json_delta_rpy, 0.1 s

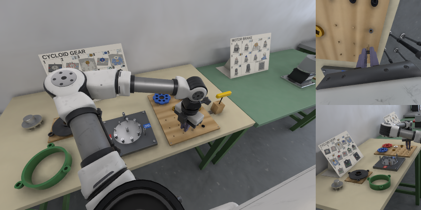R 516 -254 48, 0 0 -100, -94 -34 0, 10. Base. Camera 246 -28 534, 66 -24 -72, -34 -94 0

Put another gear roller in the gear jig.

{"arm": {"position": {"x": 3.9, "y": 10.7, "z": 12.3}, "grip": 0.00}}
